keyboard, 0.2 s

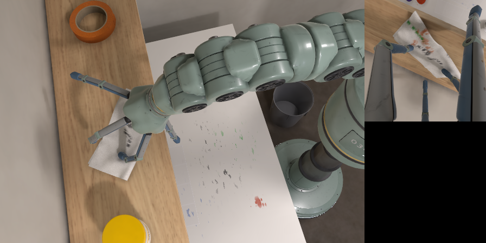R -188 729 262, -58 81 4, -31 -18 -94, 103, tips 0 -60 191, 136 -44 168, 33 45 191, -34 47 191, -138 -45 166. Camera 1341, -6 93 35, 100 6 0

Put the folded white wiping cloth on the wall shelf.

> s11 q7 l1 z6 thumb 0 1 1 middle 1 1 1
